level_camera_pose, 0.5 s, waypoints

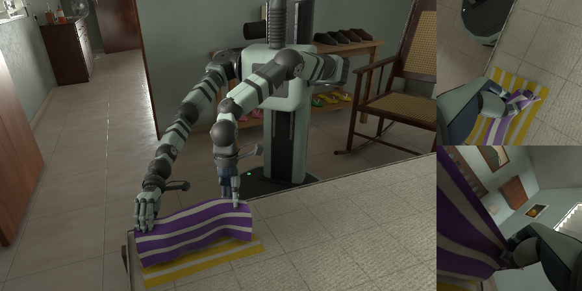R -210 531 583, -5 69 -72, -7 -72 -69, 0, tips 12 27 104, 18 41 105, 3 39 106, -11 40 103. L 11 532 654, 5 69 -72, 3 -72 -69, 1, tips 13 -29 106, 18 -44 106, 3 -41 106, -12 -41 103. Camera 636, -3 47 88, 100 7 0
R447633396495569428493428431000t500500500i500500500m500500500r500500500 L503633414505569428503428431001t500500500i500500500m500500500r500500500

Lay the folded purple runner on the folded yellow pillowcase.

R444647404494564424494424436000t506540476i497475485m503486491r501498499 L501647422505565424504424435000t506455471i497528484m502514491r501502499
